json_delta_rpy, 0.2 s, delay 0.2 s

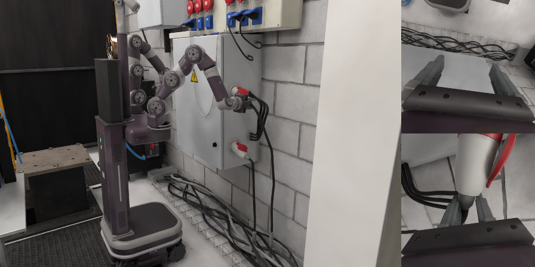R 560 -369 979, 96 23 -15, 16 -2 99, 32. L 321 214 907, 5 1 -100, 0 100 1, 94. Camera -475 -1574 1271, 49 83 -28, 86 -51 -2

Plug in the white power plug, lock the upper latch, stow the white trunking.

{"right": {"position": {"x": 0.5, "y": -0.8, "z": -0.1}, "rotation": {"roll": 3.9, "pitch": -5.6, "yaw": -2.7}, "grip": 0.22}, "left": {"position": {"x": 0.1, "y": -0.3, "z": 0.0}}}
